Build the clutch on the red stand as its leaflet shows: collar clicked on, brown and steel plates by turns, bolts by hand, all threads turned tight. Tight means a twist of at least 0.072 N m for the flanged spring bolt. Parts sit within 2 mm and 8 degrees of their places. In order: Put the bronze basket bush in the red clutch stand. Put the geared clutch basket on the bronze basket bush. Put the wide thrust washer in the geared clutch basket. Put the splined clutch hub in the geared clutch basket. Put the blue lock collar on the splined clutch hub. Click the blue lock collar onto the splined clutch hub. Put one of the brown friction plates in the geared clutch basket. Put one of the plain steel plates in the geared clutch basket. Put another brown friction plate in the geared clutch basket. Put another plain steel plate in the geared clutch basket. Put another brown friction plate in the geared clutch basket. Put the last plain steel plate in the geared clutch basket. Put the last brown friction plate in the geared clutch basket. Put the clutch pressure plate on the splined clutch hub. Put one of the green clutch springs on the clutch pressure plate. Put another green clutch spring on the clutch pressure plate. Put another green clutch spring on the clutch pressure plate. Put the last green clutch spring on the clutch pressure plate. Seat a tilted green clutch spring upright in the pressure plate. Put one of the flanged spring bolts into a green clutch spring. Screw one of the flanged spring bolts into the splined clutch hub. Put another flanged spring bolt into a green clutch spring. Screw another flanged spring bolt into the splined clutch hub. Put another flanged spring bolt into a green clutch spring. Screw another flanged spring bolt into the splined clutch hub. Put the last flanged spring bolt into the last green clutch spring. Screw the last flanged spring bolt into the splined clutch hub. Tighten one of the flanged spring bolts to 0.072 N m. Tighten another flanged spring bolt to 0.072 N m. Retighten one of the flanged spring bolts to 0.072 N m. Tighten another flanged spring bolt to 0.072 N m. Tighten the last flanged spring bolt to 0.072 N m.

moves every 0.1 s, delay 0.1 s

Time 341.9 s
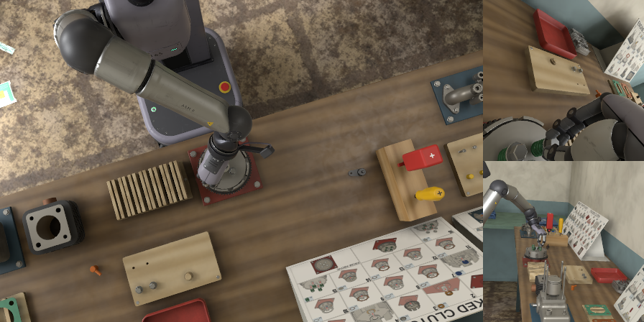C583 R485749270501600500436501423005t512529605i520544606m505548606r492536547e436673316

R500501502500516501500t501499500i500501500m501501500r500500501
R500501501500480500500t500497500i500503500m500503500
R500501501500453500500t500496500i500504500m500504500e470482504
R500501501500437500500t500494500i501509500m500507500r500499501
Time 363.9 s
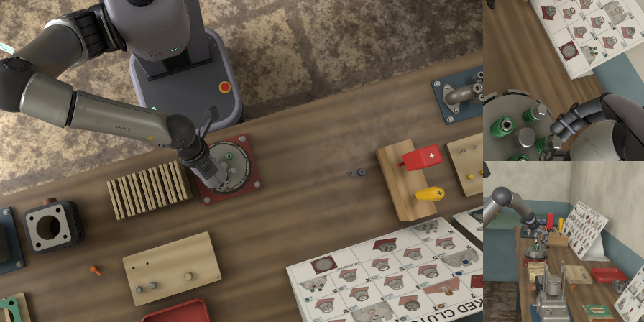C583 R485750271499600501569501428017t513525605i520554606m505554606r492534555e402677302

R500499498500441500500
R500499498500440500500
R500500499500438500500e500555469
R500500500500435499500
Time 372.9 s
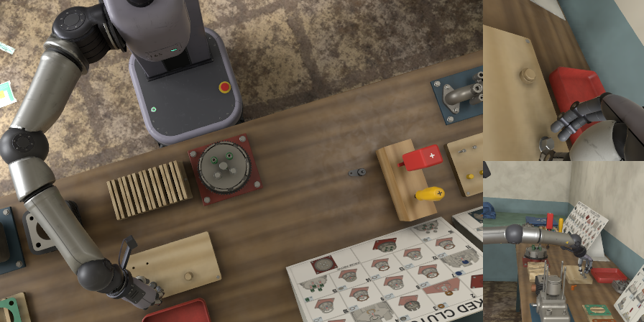C583 R444769204499600500574501432019t513523604i520555605m505556605r492534555e389715282

hold
Rt500503500i500497500m500496500
Rt500504500m500495500
Ri500496500m500495500
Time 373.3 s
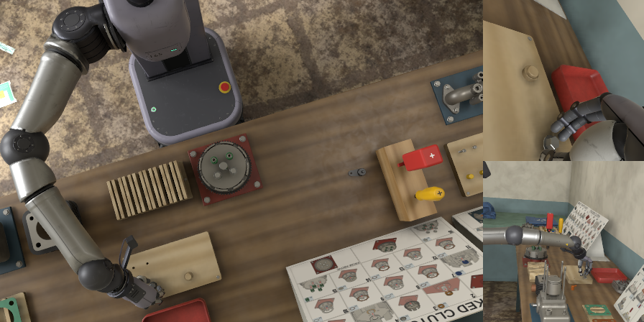C583 R444770204500600500574500433019t513524604i520555605m505555605r492534555e389716281

Rt500504500i500496500m500495500
Rt500503500i500496500m500495500
Rt500503500i500496500m500499500
Rt500499500i500496500m500500499
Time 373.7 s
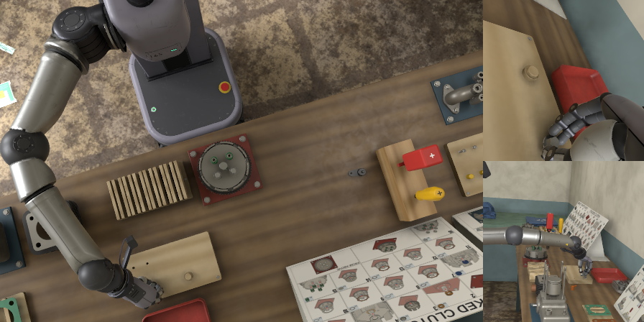C583 R444770204500600500574500433009t513528604i520550605m506550606r492534555e389716281

Ri500496500
Rt500503499i499500500m500496499
Rt500506499i499500499r500500498
hold
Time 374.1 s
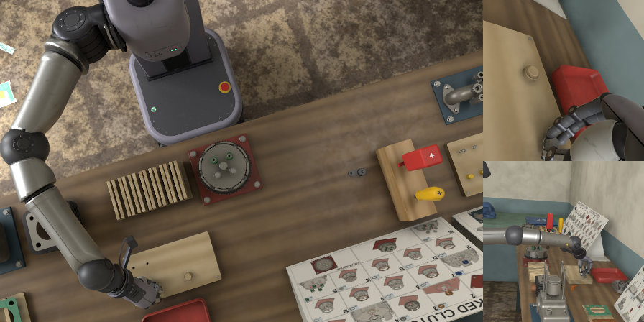C583 R444770204500600500574500433009t513527604i520547605m506550605r492534555e389716281

Rt500504499i500499499r500500497
Rm499496498
Rr500500498
Rr500501498
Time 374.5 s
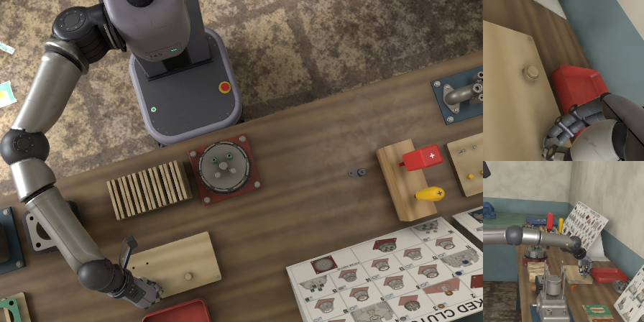C583 R444770204500600500574500433007t513529604i520548605m506550606r492534552e389716281

hold
hold
R501492501m500495498
R501483502
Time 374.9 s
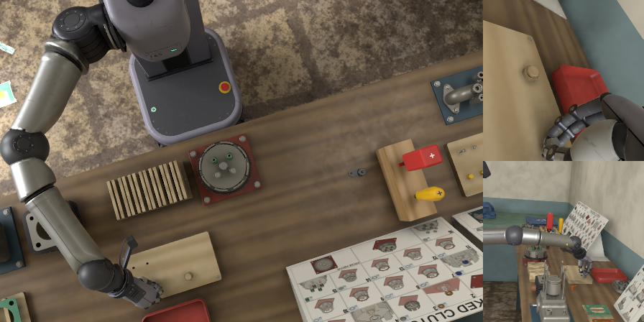C583 R444770204500600500574500433007t513529604i520548605m505550606r492535551e389716281

R506468510500497500500
R512457519500493500500
R518449529500488500500
R522448536500485501500t499504499
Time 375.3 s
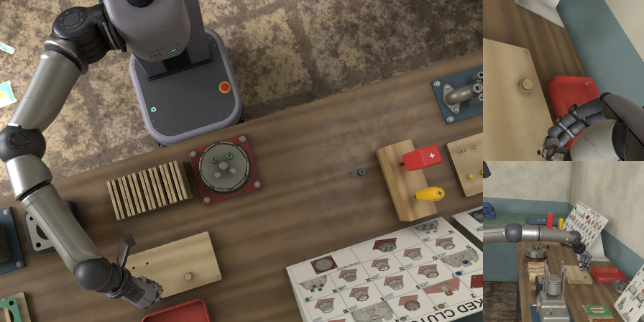C583 R446762206500600500576500435007t513529604i520548604m505549606r492535551e388712283

R525451542500483500500r500500499
R528455546500481500500t499505499
R530464550500479500500e494487508
R533474554500478500500e496491506
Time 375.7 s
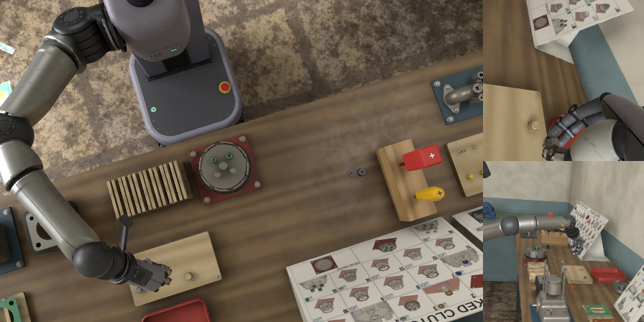C583 R454745219500600500587500451007t513529604i520548604m505549606r492535550e385704286

R534485556500477500500e497495504
R535493557500477500500e499497502
R535497557501476500500
R536499558501476500500
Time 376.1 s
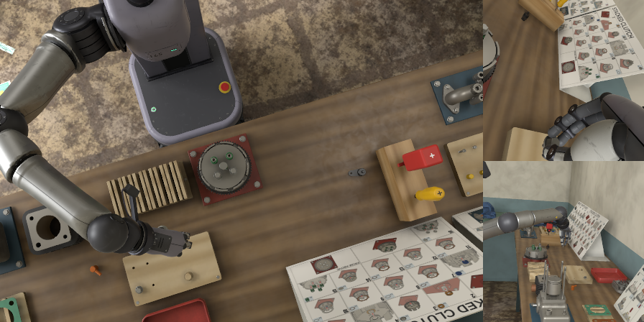C583 R465738238500600499597500475007t512529604i520548604m505549606r492535550e384702288

R536502558501476500500
R536504558500476500500
R536508557500476500500
R536511557500476500500
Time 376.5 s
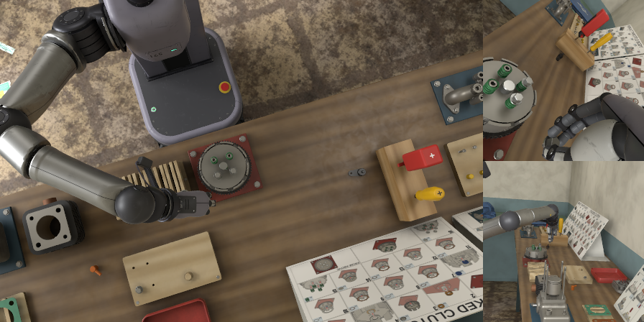C583 R476739258500600500600500504007t512529604i520548604m505549606r492535550e387700288

R536515557501477500500e523504491
R533516555501474500500e527508489
R523512539500463500500e532517485
R512507520500450500500e538523484
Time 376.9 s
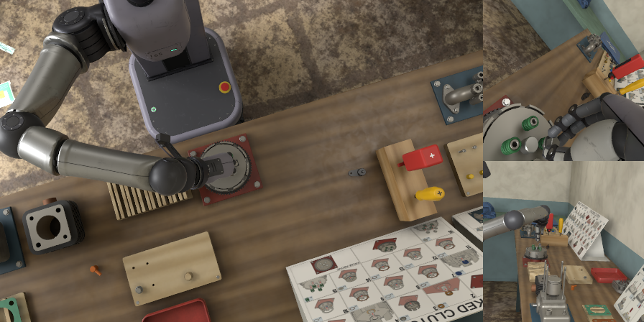C583 R488743278500600500595500532007t512529604i520548604m505549606r492535550e395701285

R505502506500440500500e545525486
R502500501501436500500e554522490
R501499501501435500500
R501499502501438500500
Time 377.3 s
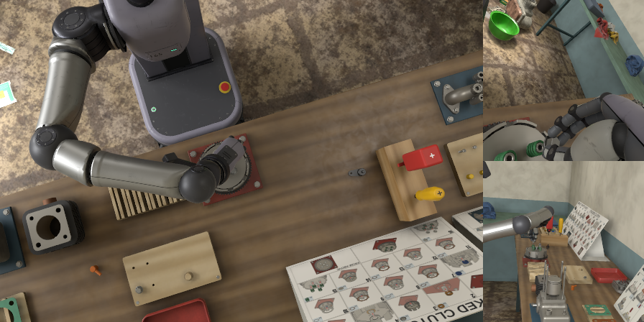C583 R491745282500600499556501583007t512529604i520548604m505549606r492535550e410708280

R500500502500456500500
R500499501500477500500
hold
hold
